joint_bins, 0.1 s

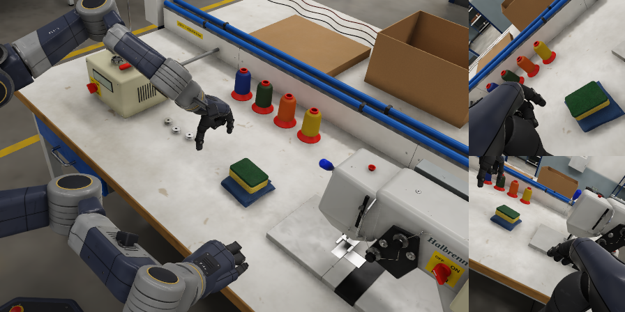R joints -21 81 71 73 -22 -114 -71, 589 -161 1041, -4 32 -95, 69 69 21, 96, tips 15 -12 123, 21 106 124, 4 106 125, -13 107 122, -28 104 102. L joints 37 104 -95 84 67 -87 92, 591 244 1027, 1 1 -100, -72 -69 -1, 58, tips 15 3 124, 15 -97 125, 6 -44 74, -9 -40 66, -21 -39 59. Torso joints 560. Camera 607 -636 1745, 3 75 -66, 100 1 6

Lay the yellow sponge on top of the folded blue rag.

128 128 128 128 128 128 128 255 128 128 128 128 128 128 128 128 128 128 128 128 128 128 128 129 128 129 129 128 128 128 154 128 128 128 128 128 128 128 128 128 128 128 128 128 128 128 128
